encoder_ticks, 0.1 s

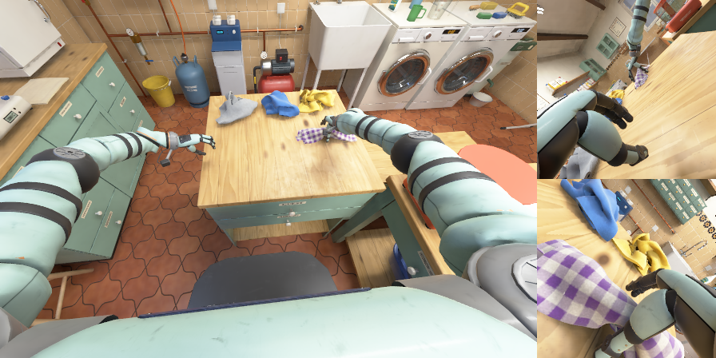R joints 66 38 -86 33 89 -20 24, 691 -333 838, 15 0 -99, 99 0 15, 81, tips 12 -9 104, 18 87 105, 4 87 105. L joints 71 38 -110 37 4 66 43, 598 182 873, 14 -44 -88, -28 84 -47, 36, tips 13 -15 105, 18 -64 105, 4 -64 105. Torso joints 307. Base. Head -6 54. Camera 99 -7 1422, 52 -6 -85, -10 -100 1
2798,2478,1068,2426,3058,1825,2322,81,12,-9,104,18,87,105,4,87,105,2858,2482,797,2468,2094,2803,2537,36,13,-15,105,18,-64,105,4,-64,105,307,0,0,2048,1983,2666

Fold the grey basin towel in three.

2798,2478,1068,2426,3059,1825,2321,81,13,-8,104,18,87,105,4,88,105,2858,2482,797,2468,2094,2803,2537,36,13,-15,105,18,-64,105,4,-65,105,307,0,0,2048,1983,2666
